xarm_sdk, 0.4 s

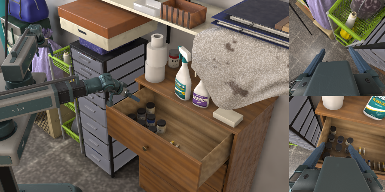R 600 146 259, 43 53 -73, 78 -62 1, 80. L 48 680 216, 0 42 -91, 100 0 0, 80. Camera 632 -1267 1279, 2 81 -58, 100 -3 0
right.set_servo_cartesian([600.4, 145.9, 258.7, 179.0, -43.2, 52.0])
right.set_gripper_position(850)
left.set_servo_cartesian([47.9, 679.9, 216.2, -179.7, -25.0, 89.6])
left.set_gripper_position(850)

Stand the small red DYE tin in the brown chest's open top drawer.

right.set_servo_cartesian([578.0, 249.7, 269.4, 179.9, -46.8, 59.1])
left.set_servo_cartesian([47.8, 680.1, 216.4, -179.8, -24.9, 89.6])
